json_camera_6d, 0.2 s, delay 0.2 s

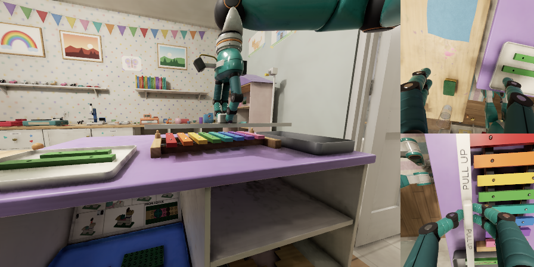R 67 -43 333, 0 99 13, -25 -13 96, 10, tips 0 -12 144, 12 14 146, -12 15 146. L -520 -87 197, 0 99 13, 92 -5 38, 126, tips 0 75 145, 12 -74 147, -12 -74 147. Camera 883, 0 -99 -13
{"right": {"position": [0.067, -0.043, 0.333], "rotation": [-0.967, 0.031, -0.252, -0.254, -0.126, 0.959], "gripper": 0.010, "thumb": [0.000, -0.012, 0.144], "index": [0.012, 0.014, 0.146], "middle": [-0.012, 0.015, 0.146]}, "left": {"position": [-0.520, -0.087, 0.197], "rotation": [-0.381, -0.121, 0.917, 0.925, -0.050, 0.377], "gripper": 0.126, "thumb": [0.000, 0.075, 0.145], "index": [0.012, -0.074, 0.147], "middle": [-0.012, -0.074, 0.147]}}

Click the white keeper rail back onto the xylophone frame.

{"right": {"position": [0.057, -0.048, 0.369], "rotation": [-0.967, 0.032, -0.252, -0.254, -0.129, 0.958], "gripper": 0.000, "thumb": [0.000, 0.010, 0.133], "index": [0.012, -0.005, 0.137], "middle": [-0.012, -0.004, 0.138]}, "left": {"position": [-0.520, -0.087, 0.197], "rotation": [-0.381, -0.121, 0.917, 0.925, -0.049, 0.377], "gripper": 0.126, "thumb": [0.000, 0.075, 0.145], "index": [0.012, -0.074, 0.147], "middle": [-0.012, -0.074, 0.147]}}
